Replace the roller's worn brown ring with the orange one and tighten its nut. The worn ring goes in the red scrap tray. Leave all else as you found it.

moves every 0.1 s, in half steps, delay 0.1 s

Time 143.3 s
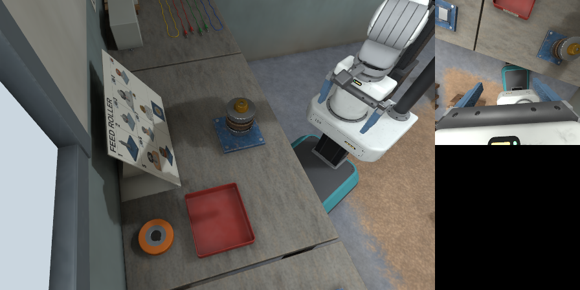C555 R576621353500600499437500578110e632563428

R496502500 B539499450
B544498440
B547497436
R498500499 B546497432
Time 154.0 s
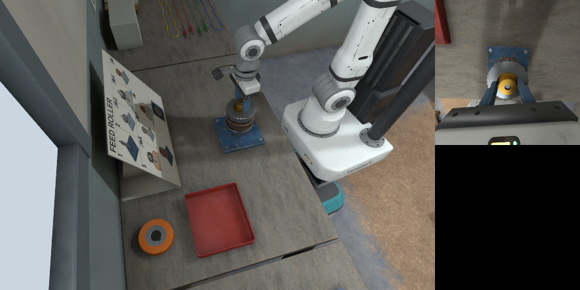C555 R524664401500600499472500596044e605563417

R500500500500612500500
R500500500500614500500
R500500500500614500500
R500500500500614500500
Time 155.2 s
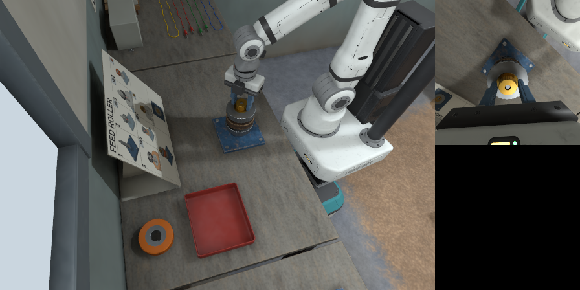C555 R523664401500600500580500440044e604563417

R500500500500568500484
R500498500500514500500
R500500500500460500500
R500500500500418500500
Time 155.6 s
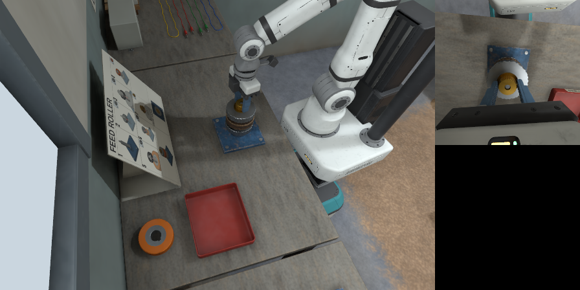C555 R523664401500600500545500411038e604563417

R502500500500396500500
R502500500500388500500
R502500500500386500500
R502500502500386500500
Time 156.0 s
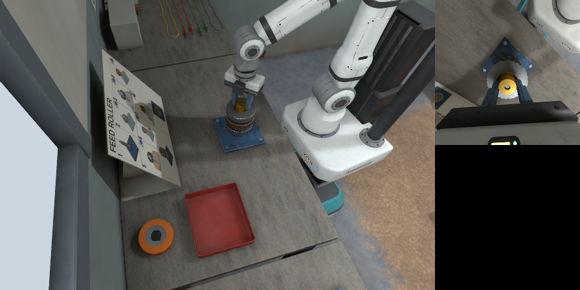C555 R523664401500600500592500460037e604563417

R502500502500386500500
R502500502500386500500
R502500502500386500500
R502500502500386500500
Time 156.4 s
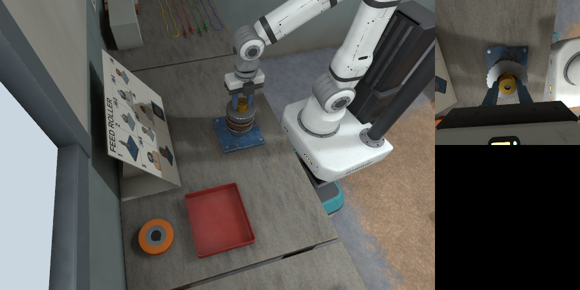C555 R523664401500600500591500541037e604563417

R500500502500386500500
R500500502500386500500
R500500502500386500500
R500500502500388500500
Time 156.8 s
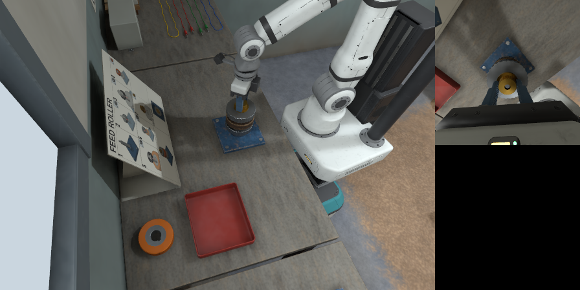C555 R524664401500600500530500595037e604563417

R500500500500388500500
R500500500500386500500
R500500500500386500500
R500500500500386500500
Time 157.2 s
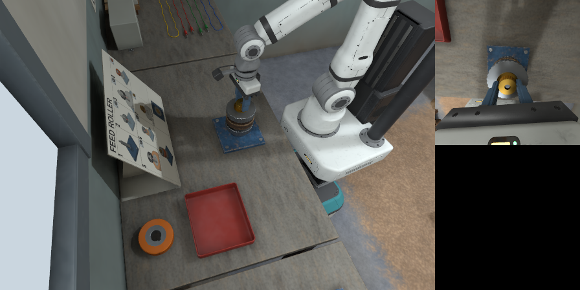C555 R524664401500600500450500587037e605563417

R500500500500386500500
R500500500500386500500
R500500500500386500500
R502500500500386500500
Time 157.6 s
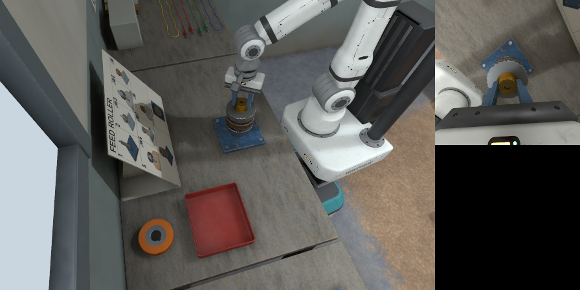C555 R523664402500600500402500521037e605563417

R502500498500386500500
R502500498500386500500
R502500498500386498500
R502500500500386498500
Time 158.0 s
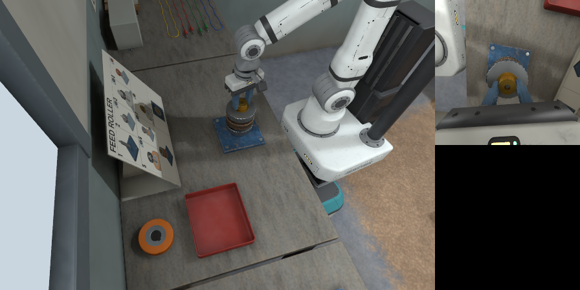C555 R523664402500600500419500441037e605563417

R502500500500390500500
R502500500500406500500
R502500500500428498500
R502500500500460498500
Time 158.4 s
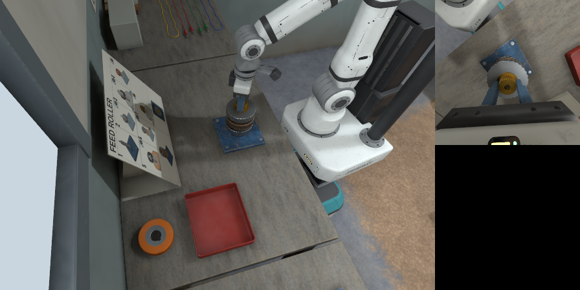C555 R523663401500600500484500401037e605563417

R502500500500486500500
hold
hold
R502500500500528498515
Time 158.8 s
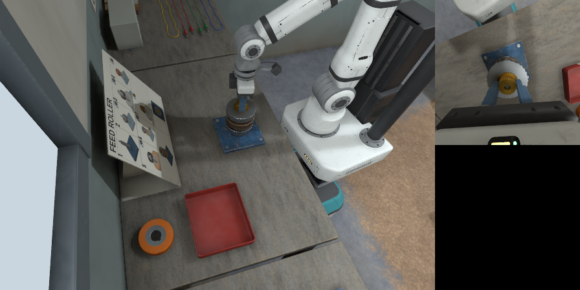C555 R523663401500600500502500400037e605563417

R502500500500558498507
R502500500500586500500
R502500500500604500500
R500500500500612500500
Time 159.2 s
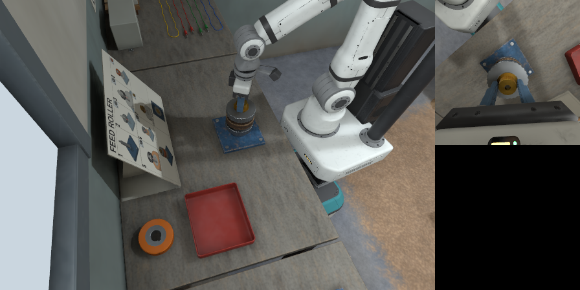C555 R523664401500600500465500406044e605563417

R498500500500612500500
R500500500500612500500
R500500500500614500500
R500500500500614500500
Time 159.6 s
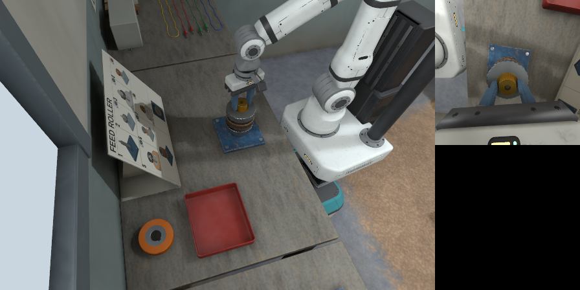C555 R523664402500600500408500462044e605563417

R498498500500614500500
R500498500500614500500
R500500500500614500500
R500500500500612500500
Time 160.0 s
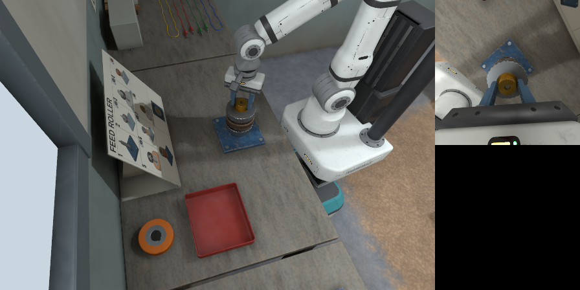C555 R523663402500600500410500543044e605563417

R500500500500612500500
R500500500500614500500
R500500500498614500500
R500500500498614500500
